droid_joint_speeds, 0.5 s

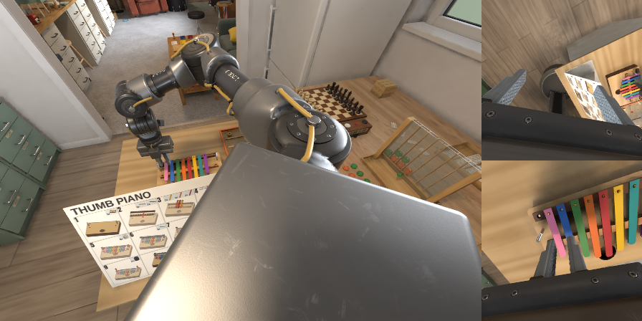R joints 89 42 -108 90 -71 -1 13, 540 -353 891, 0 0 -100, -82 -57 0, 19. L joints 127 -11 -142 43 -84 66 129, 625 109 1249, 0 0 -100, 0 -100 0, 110. Torso joints 783. Head -66 52. Camera 82 -68 1472, 25 -56 -79, -91 -41 0

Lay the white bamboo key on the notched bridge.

[0.13, 0.33, -0.09, 0.38, -0.01, -0.04, 0.69, 0.83, 0.01, -0.01, -0.05, -0.01, 0.02, 0.05, 0.00, 0.00, -0.004, 0.00, 0.00]
